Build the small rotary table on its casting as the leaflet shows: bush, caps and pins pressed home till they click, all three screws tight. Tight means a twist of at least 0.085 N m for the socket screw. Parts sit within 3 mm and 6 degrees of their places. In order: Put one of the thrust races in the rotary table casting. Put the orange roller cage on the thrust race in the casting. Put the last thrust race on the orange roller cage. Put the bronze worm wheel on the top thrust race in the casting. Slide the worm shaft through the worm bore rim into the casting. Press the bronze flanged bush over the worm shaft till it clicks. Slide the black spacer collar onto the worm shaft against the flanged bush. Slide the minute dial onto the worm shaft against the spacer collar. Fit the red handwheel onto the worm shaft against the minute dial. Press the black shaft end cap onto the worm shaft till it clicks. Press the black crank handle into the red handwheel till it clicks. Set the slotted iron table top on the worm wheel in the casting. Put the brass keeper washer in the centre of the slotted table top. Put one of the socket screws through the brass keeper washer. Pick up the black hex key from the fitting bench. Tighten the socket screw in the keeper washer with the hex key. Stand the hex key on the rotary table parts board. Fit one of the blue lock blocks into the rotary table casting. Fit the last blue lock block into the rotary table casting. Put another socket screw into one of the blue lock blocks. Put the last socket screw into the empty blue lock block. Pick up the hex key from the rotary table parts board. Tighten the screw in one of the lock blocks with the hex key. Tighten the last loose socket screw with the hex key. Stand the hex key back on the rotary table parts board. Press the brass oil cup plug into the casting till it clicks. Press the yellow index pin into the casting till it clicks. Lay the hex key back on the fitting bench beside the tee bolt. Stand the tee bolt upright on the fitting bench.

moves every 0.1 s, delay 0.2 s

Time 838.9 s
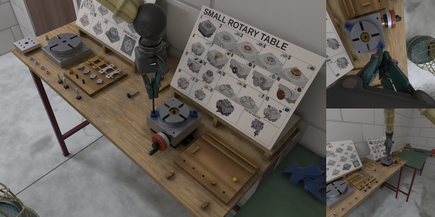C546 R491650420500600500403500474004e389532441

R500502500500503500500e501500500
R501502500500508500500e504497496
R501502501500513500500e505496494
R502502501500516500500
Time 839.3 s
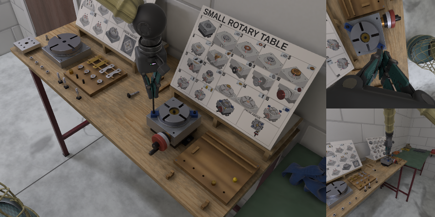C546 R491650421500600500403500476004e389532441

R502502501500518500500
R503502500500518501500e502507505
R503502499500518500500e506498495
R503502499501519500500e505495493
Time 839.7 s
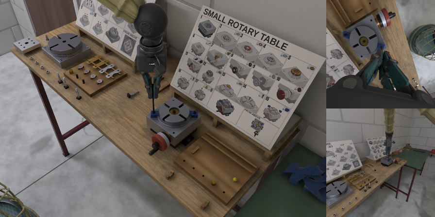C546 R492650421500600500400500499004e389533442

R502502499501519500500
R502502500500518500500
R502502499499519500500
R502502500499519500500e500507506
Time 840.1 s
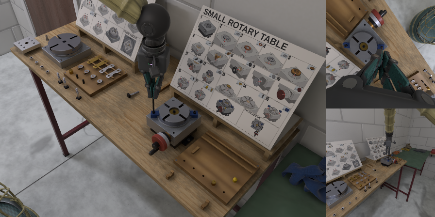C546 R493650420499600501404499527004e391533441

R502502499500518500500e503496496
R502502499500517500500e504494494
R501502499500514500500
R501502499500510500500
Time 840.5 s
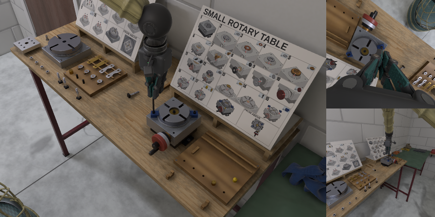C546 R494650420499600500415500553004e391535442

R500502500500506499500
R500502499
R500502500500500500500
hold
